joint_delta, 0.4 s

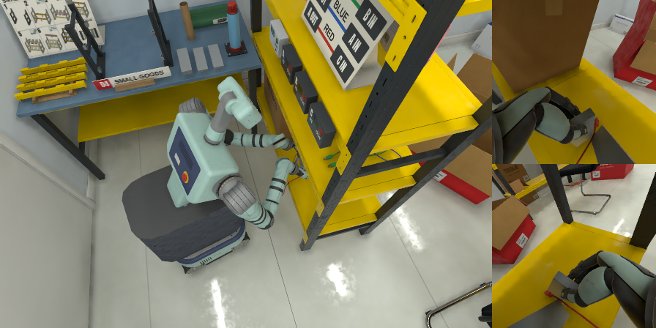R joints 43 14 -28 99 130 95 -60, 633 -101 480, 71 41 -57, 16 -89 -43, 11, tips 13 28 104, 18 50 105, 3 52 105. L joints 53 8 -25 86 151 78 -83, 664 -5 481, 39 -68 -62, -56 -71 43, 10, tips 13 -27 104, 19 -49 106, 4 -50 106. Torso joints 8. Base. Camera 46 -641 1829, 20 47 -86, 89 -46 -5

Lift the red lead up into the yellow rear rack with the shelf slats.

R528500521449531451518489t504520492i499488495m500492497 L536485518429520446514490t502479491i499510496m500509496 B500500500
